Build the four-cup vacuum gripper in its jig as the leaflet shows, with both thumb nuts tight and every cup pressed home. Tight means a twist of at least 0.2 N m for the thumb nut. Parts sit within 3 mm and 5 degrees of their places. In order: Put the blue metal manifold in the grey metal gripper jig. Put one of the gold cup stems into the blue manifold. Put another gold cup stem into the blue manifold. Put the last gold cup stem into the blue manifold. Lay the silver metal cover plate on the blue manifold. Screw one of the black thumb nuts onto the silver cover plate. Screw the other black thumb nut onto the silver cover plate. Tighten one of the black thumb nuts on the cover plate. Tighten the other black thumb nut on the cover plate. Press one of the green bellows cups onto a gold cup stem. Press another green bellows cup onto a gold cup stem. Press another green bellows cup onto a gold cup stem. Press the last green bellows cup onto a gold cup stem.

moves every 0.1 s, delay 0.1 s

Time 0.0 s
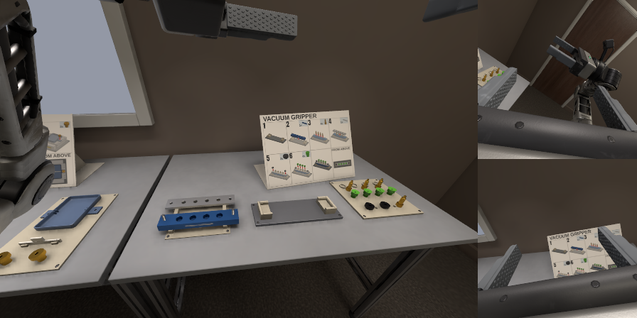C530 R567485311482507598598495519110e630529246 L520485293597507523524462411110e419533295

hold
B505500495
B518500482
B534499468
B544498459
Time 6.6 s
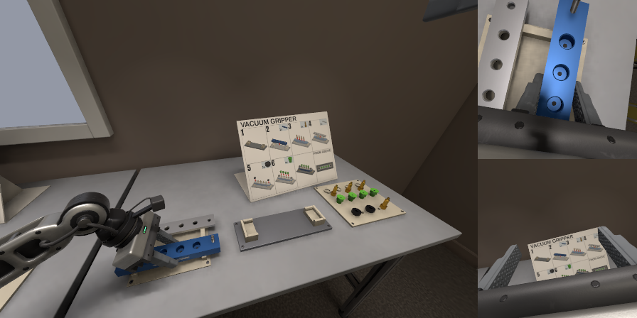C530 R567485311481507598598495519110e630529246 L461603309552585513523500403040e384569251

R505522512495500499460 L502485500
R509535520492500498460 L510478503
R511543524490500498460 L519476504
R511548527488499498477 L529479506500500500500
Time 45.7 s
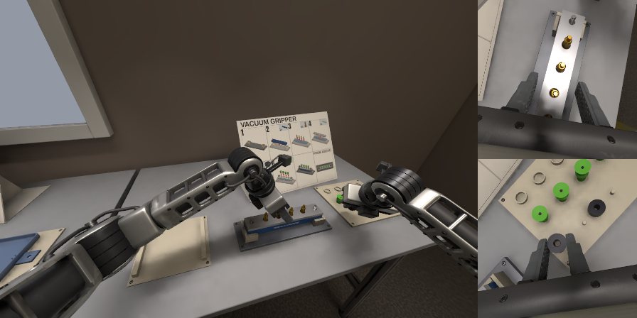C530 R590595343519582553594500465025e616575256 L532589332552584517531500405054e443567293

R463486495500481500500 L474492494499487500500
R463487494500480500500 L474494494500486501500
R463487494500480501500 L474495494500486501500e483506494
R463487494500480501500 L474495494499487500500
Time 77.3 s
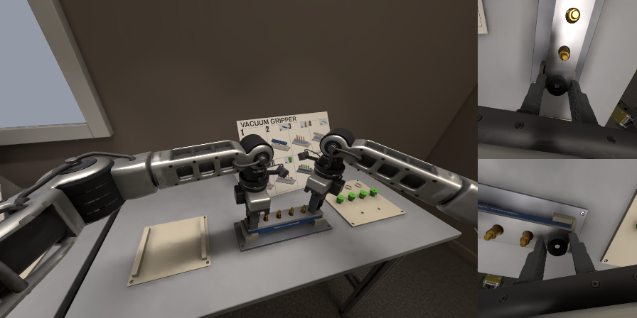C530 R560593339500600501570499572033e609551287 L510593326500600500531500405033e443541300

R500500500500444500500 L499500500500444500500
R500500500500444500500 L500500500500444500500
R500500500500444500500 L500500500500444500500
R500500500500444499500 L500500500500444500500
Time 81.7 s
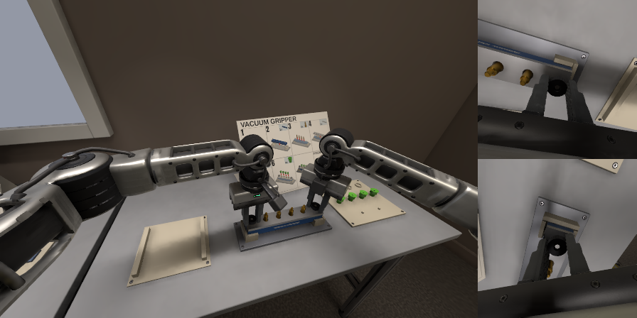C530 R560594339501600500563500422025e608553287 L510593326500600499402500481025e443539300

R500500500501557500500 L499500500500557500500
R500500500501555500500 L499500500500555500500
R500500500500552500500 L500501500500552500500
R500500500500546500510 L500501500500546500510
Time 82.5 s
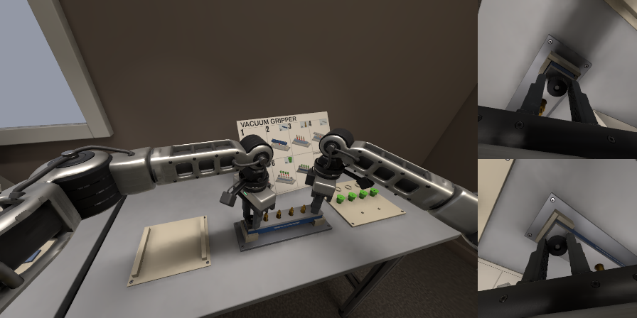C530 R560594339501600500453500412033e607556287 L510593326500600499444501583033e443538300

hold
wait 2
R500500500500489500500 L500500500500489500500
R500500500500475500500 L500500500500475500500
R500500500500461500500 L500500500500461500500
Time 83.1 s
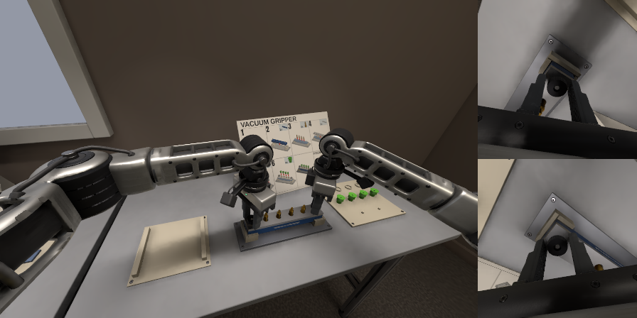C530 R560594339501600500458500409033e607556287 L510593326500600500439500579033e443538300

R500500500500451500500 L500500500500451500500
R500500500500446500500 L500500500500446500500e500503500
R500500500500444500500 L500500500500444500500
R500500500500444500500 L500500500500444500500
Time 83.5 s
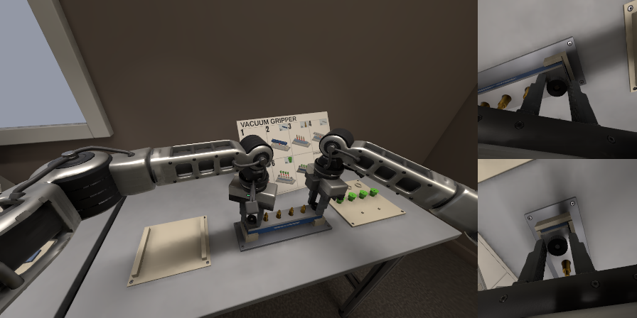C530 R560594339501600500524500403033e608555287 L510593326500600500403500524033e443538300

R500500500500445500500 L500499500500445500500
R500500500500445500500 L500500500500445500500
R500500500500444499500 L500500500500444500500
R500500500500444499500 L500500500500444500500
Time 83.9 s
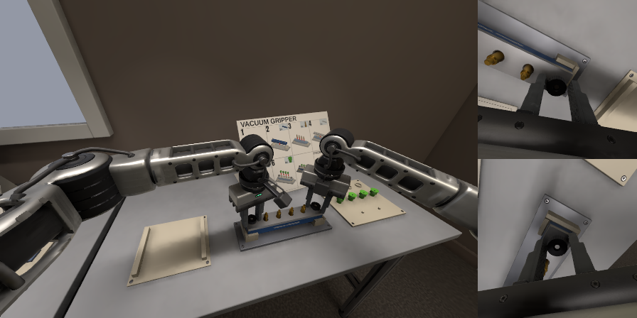C530 R560594339501600501587500452033e608553287 L510593326500600500416500445033e442539300

R500500500499445500500 L501500500500445500500
R500500500499445500500 L501500500500445500500e502504500
R500500500500444500500 L500500500500444500500
R500500500500444500500 L499500500500444499500
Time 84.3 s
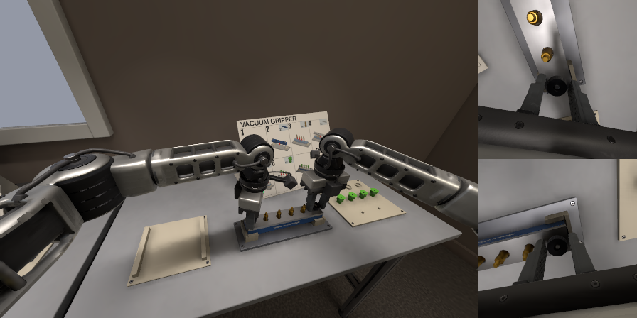C530 R560594339501600500595499531033e609552287 L510593326500600500483500401033e443540300

R500500500500445500500 L499500500500445500500
R500500500500445500500 L500500500500445500500
R501500500500444500500 L501500500500444500500
R500500500500444500500 L500500500500444500500
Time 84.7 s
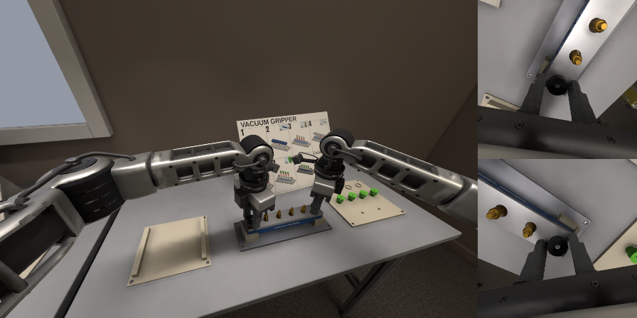C530 R560594339500600501542499591033e609551287 L510593326500600500561500420033e443541300

R500500500500445500500 L500500500500445500500
R500500500499445500500 L500500500500445500500
R500500500499444499500 L500500500500444500500
R499500500500444499500 L500500500500444500500
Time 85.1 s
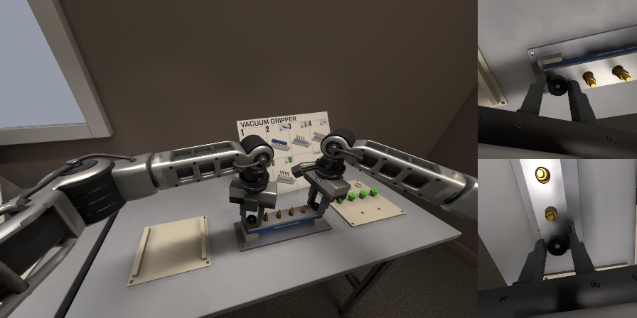C530 R560594339500600501462499593033e610550287 L510593326500600500600500490033e443541300

R500499500500444500500 L500500500500445500500e500507499
R500500500500445500500 L500500500500445500500
R500500500500447500500 L500501500500446500500
R500500500500456500500 L500500500500455500500
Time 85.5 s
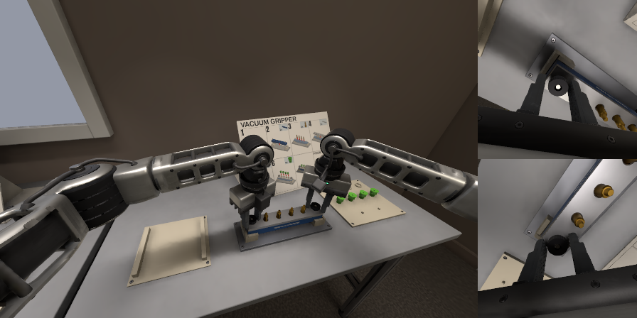C530 R560594339500600501406500535033e610549287 L510593326500600500575500566033e443544300

R500500500500468500500 L500500500500468500500
R500500500500483500500 L500500500500483500500
R500500500500494500500
hold
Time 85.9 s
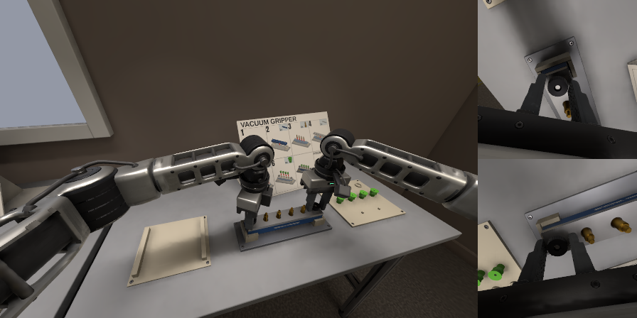C530 R560594339500600501401500487033e610548287 L510594326500600500534500594033e443545300

R500500500500500500467 L500500500500500500467
hold
hold
hold
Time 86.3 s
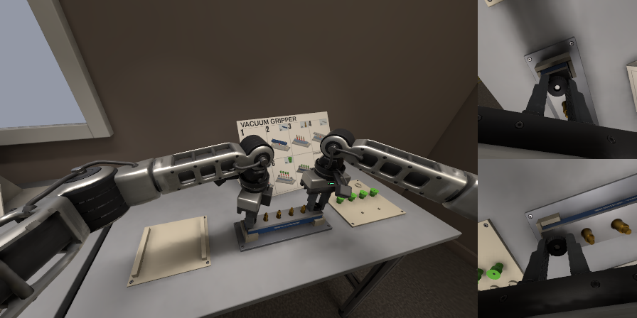C530 R560594338500600501401500486025e610548287 L510594326500600500533500594025e443545300

R500500500500503500500 L500500499500503500500
R500500500500515500500 L500500499500515500500
R500500500500529500500e500497501 L500500500500530500500
R500500500500543500500 L500500500500543500500
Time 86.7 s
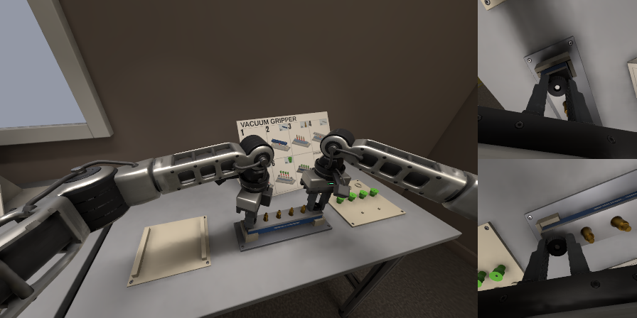C530 R560594338500600501400500495025e610548287 L510594326500600500542500591025e443544300

R500500500500552500500 L500500500500552500500
R500500500500555500500 L500500500500555500500
R500500500500556500500 L500500499500556500500
R500500500500556500500 L500500499500556500500
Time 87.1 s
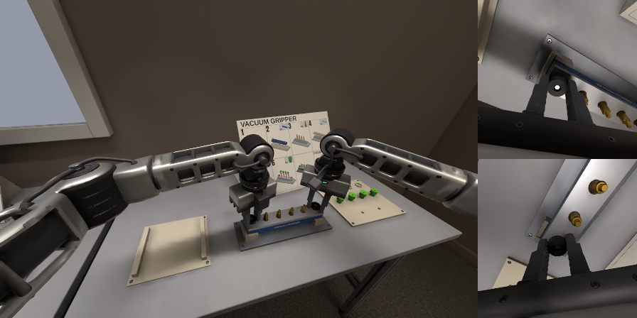C530 R560594339500600501421500561025e610548287 L510593326500600500591500541025e443543300

R500500500500556500500 L500500499500556500500
R500500500501556500500 L499500500500556500500
R500500500501556500500 L499500500500556500500
R500500500501556500500 L500500500500556500500
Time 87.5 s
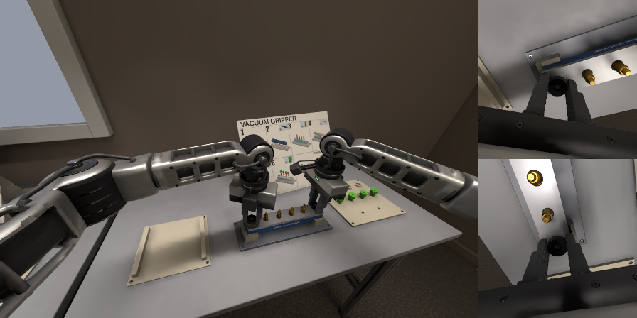C530 R560594339500600501492500600025e609549287 L510593326500600500592500461025e443541300

R501500500501556500500 L500500500500556500500
R500500500501557500500 L500500500500557500500
R500500500501557500500 L500500500500557500500
R500500500501556500500 L500500500500556500500
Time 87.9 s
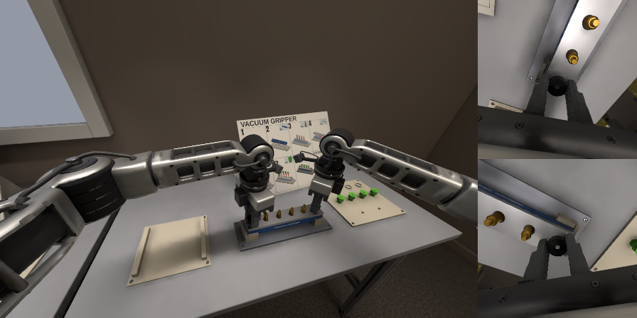C530 R560594339501600501568499573025e609551287 L510593326500600500533500406025e443540300

R500500500501556500500 L500500500500556500500
R500500500500556500500 L500500500500556500500
R500500500500556500500 L500500500500556500500
R500500500500557500500 L500500499500557500500
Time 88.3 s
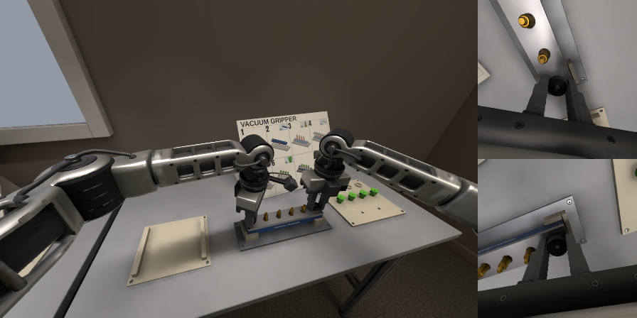C530 R560594339501600501600499500025e609552287 L510593327500600500453500412025e443539300

R500500500500556500500 L500500499500556500500
R500500500500549500500e500500500 L499500499500549500500
R500500500501539500500 L499500500500538500500
R500500500501523500500 L499500500500523500500
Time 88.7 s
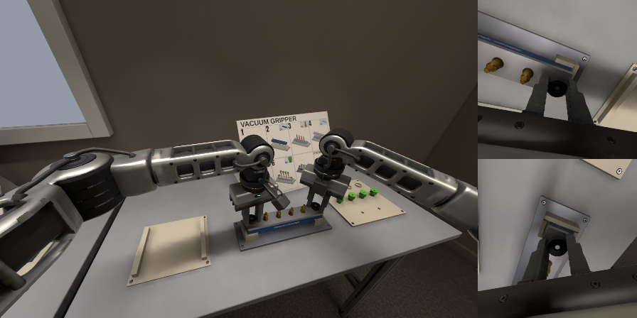C530 R560594339501600500571500429026e608553287 L510593326500600500405500470026e443539300

hold
hold
hold
R500500500500500500511 L500500500500500500511
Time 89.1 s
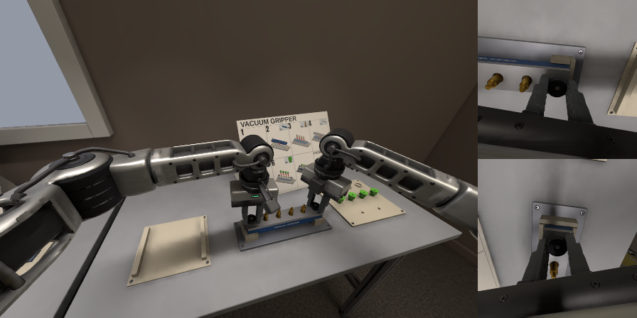C530 R560594339501600501556500417025e608553287 L510593326500600500401500490025e443539300

hold
hold
L500500500
R501495500 L500495500
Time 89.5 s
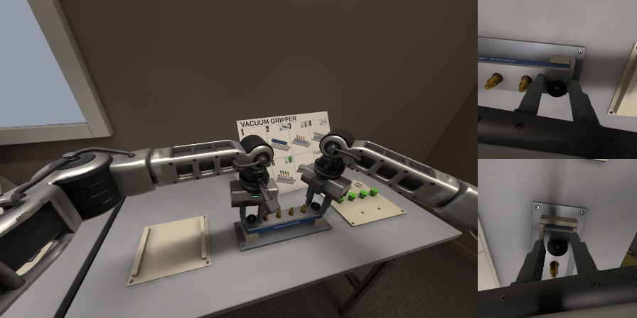C530 R560594339501600501556500417036e608553287 L510593326500600500401500490036e443539300

R502487501500499500500 L499487500500499499500
R505483503502495499500 L496482498500496498500
R510486506505490498500 L492484495501492496500
R514492508507486497504 L489487494501489494500
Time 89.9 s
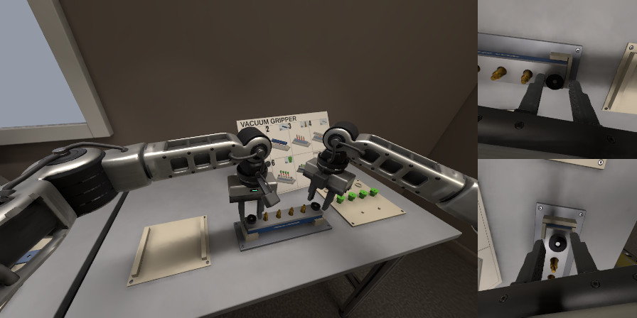C530 R561589339502600503560501420036e609552287 L509588326502600500401502486036e441537300

R516498509508484496500 L487490493501487492500
R516502510509484496500 L486492493501486492500
R516505510509484497500 L485493493501485492500
R516506510509483497500 L486493492501485492500
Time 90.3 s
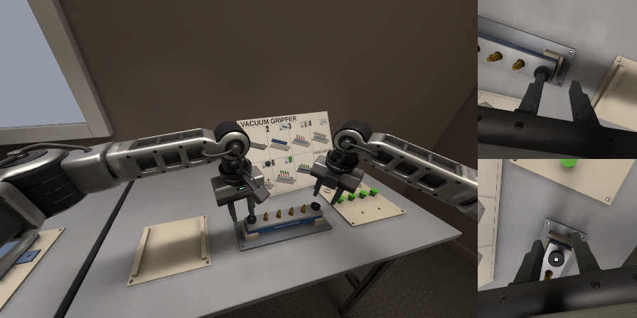C530 R568588343505599516577507436040e613550284 L503584323513599504407514467036e429536298

R516506510509483497500 L486493492501486491500
R516505510509484496500 L485493493501486492500
R516505510509484496500 L485492494501485492500
R516505510509483497500 L486492493501485492500
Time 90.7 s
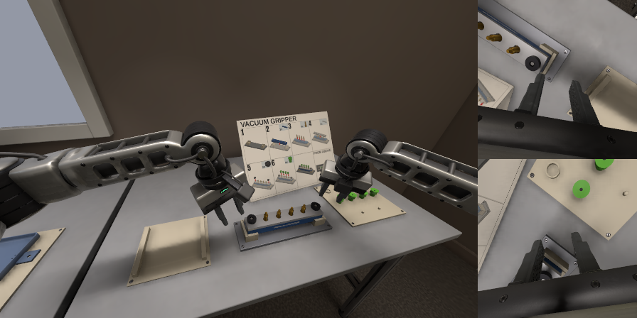C530 R575590348504595530590509458040e618549277 L497581320524597510419525448036e417538294

R516505510509483497500 L486492493501486492500
R515504510509484497500 L485492493501486492500
R515504510508484497500 L485493493501485492500
R515505509508484497500 L485492493501485491500
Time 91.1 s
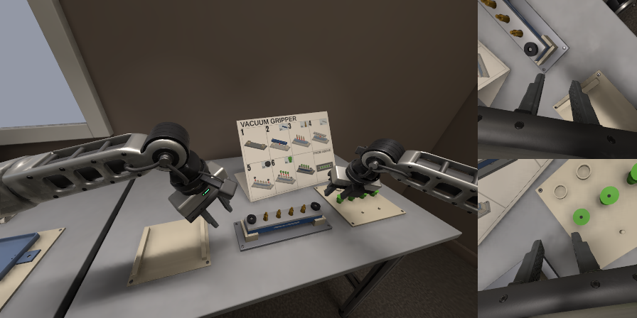C530 R582592352499591542598508483040e622547270 L490577317532593518436536432036e406539289

R515505509509484497500 L485492494501486492500
R515505509509484496500 L485492494502486492500
R515504509509484496500 L485492494501486492500
R513504508508485497500 L487493495501488493500
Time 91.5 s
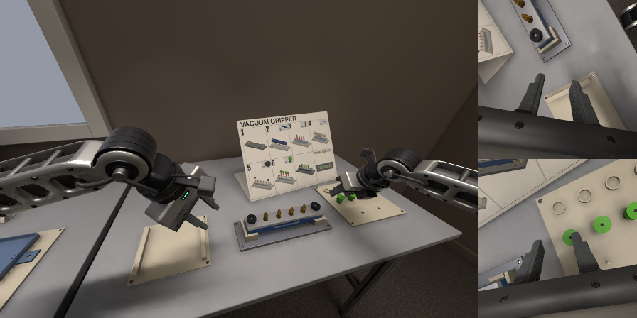C530 R588595356493585552600504508040e625546264 L484574314539588528457544421036e396540281

R510503506506489498500 L490495496501491495500
R506502504504493499500 L494498498500495497500
L497499499500498499500
hold
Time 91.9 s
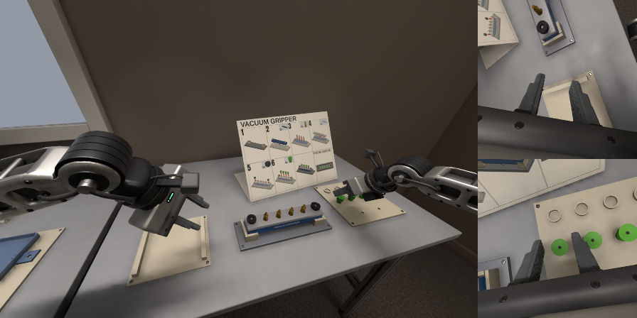C530 R592596358487581558597500523040e626544260 L480572313541585533469547417036e390541275

hold
hold
R500507500
R500514499
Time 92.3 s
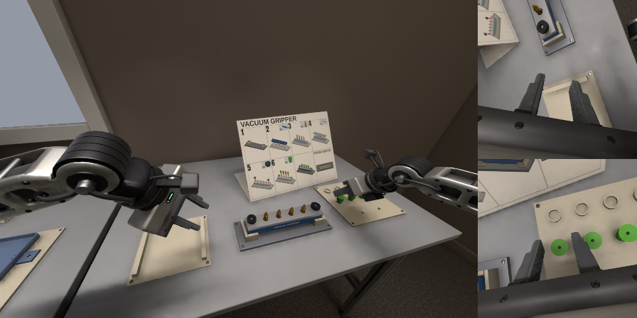C530 R592596358487581558597500523040e626544260 L480572313541585533469547418036e390541275

R500517499
R500515500
R500509500
hold
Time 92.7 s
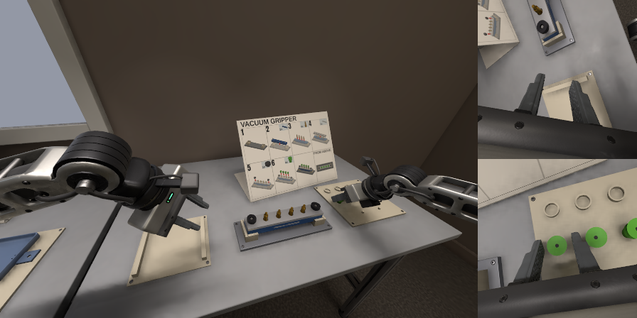C530 R592602358487581557597500523040e626546261 L480572313541585533469547418036e390541275

hold
R500500500500500500460
hold
hold
hold
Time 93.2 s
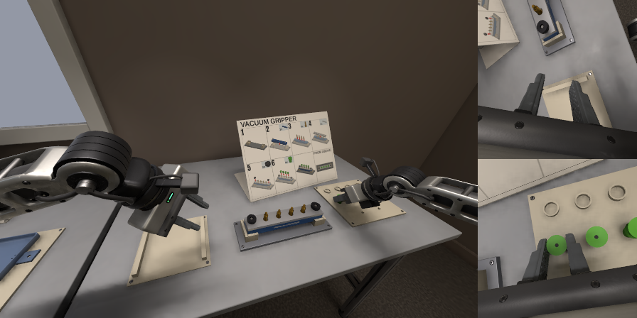C530 R592603358487581558597500522023e626546261 L480572313541585533469547418036e390541275

R500500500
hold
hold
hold
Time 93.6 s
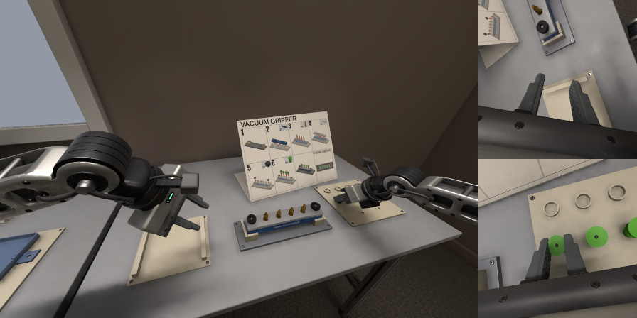C530 R592603358487581558597500523021e626546261 L480572313541585533469547418036e390541275

hold
R496488499500499500500
R490477497500498500500
R474471490500493500500
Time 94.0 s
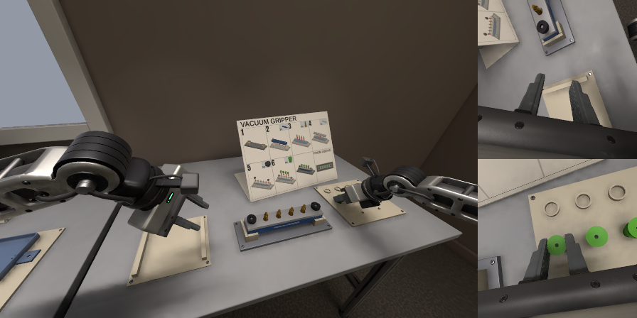C530 R591601358487581557597500523023e626545260 L480572313541585533469547418036e390541275

R460473484500489500500
R452476481500487500500
R448480480499487500500
R447483480499486500500e495502513
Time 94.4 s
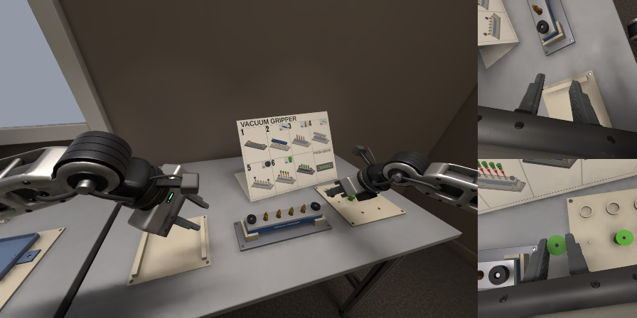C530 R576589352479581555593499536024e626544261 L480572313541585533469547418036e390541275

R446485480500486500500
R447486479500486501500
R447486479500486501500
R446487479500485500500
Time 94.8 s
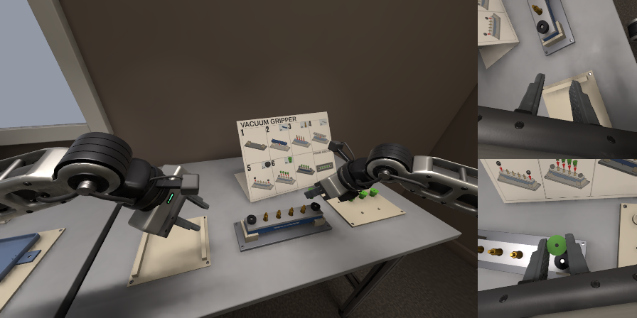C530 R554583343469581550584499554024e623546267 L480572313541585533469547418036e390541275

R446489479500485500500
R446494478500486500500e478509531
R449500479500487500500e477509529
R463509485500490500500
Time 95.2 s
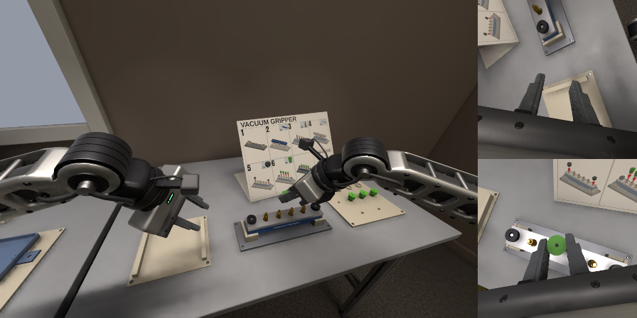C530 R530578334459581542571499571024e616550279 L480572313541585533469547418036e390541275

R479516491499494501500
R492513496
hold
R500500500
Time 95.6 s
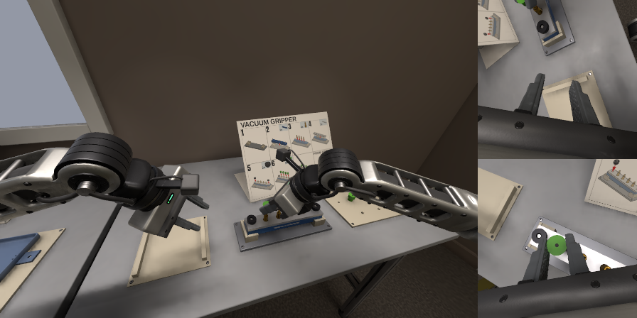C530 R519583330454581537563500577024e610554284 L480572313541585533469547418036e390541275

hold
R500501500
R500504501
R499509501
R499511501
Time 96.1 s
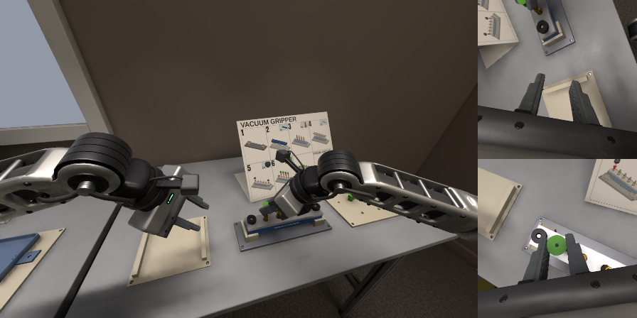C530 R519584330454581537563500577024e610555284 L480572313541585533469547418036e390541275

R500511500
R500511500
R500513500
R500514500499500499500
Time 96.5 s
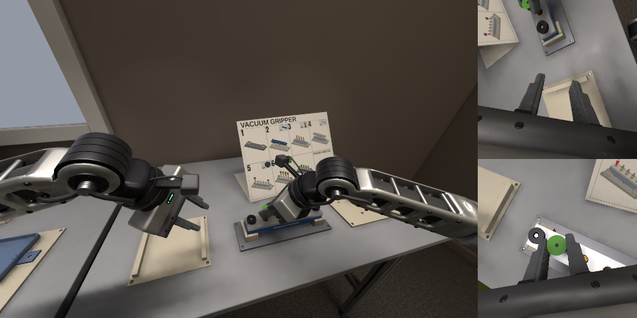C530 R519587330454580538563500577024e611556284 L480572313541585534469548418036e390541275

hold
R501509500
R501505500
R500501500
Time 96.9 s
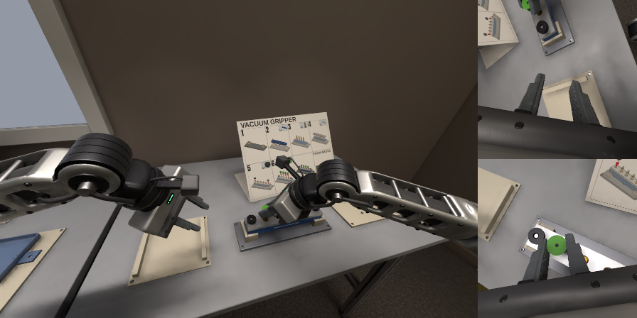C530 R519587330453579539563499578024e611556283 L480572313541585534469548418036e390541275

R500498500
R500497500
hold
hold
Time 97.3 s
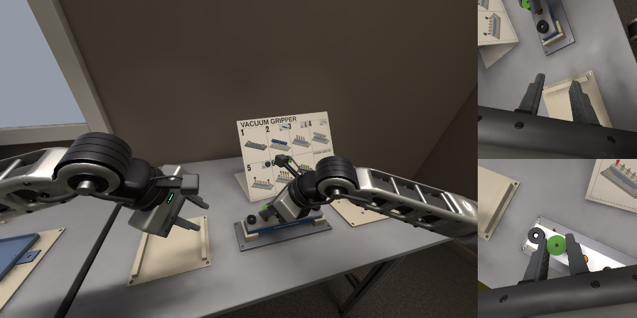C530 R519587330455581537563500577024e610556284 L480572313541585533469547418036e390541275

R500497500500500500512
hold
hold
hold
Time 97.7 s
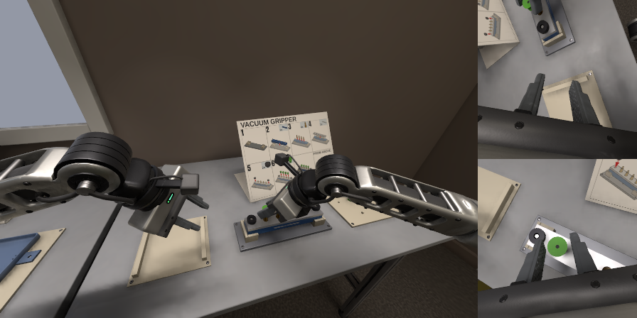C530 R519586330454581537563500577036e610556284 L480572313541585533469547418036e390541275

R501495500
R501484500
R506477502500501500500
R515477506500504500500
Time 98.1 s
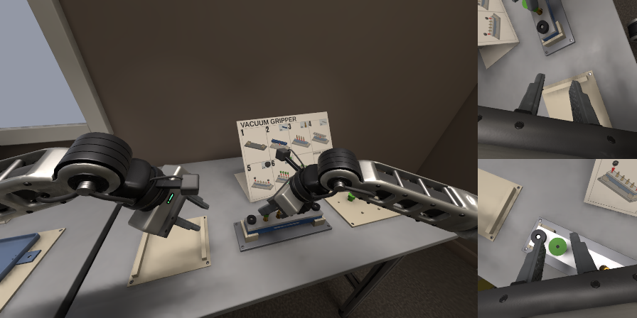C530 R520582330455581537563500577036e610555285 L480572313541585533469547418036e390541275

R528485511500507500504
R540499515500510500500
R547510518500512500500
R549513519501512500500
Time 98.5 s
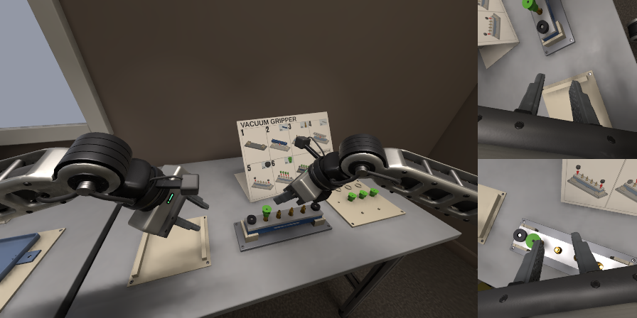C530 R533578335459581542572500569040e616550279 L480572313541585533469547418036e390541275

R549513519501512500500
R550512519500513500500
R550512519500513500500
R549513518500513500500
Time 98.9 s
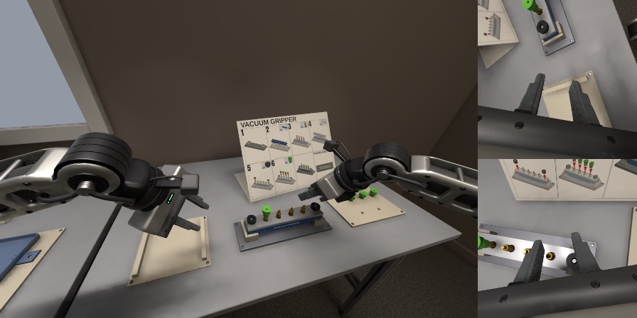C530 R554583343468581550584500555040e623547267 L480572313541585533469547418036e390541275

R549513518500512500500
R550513518501512500500
R550513518501513500500
R550513518500513499500
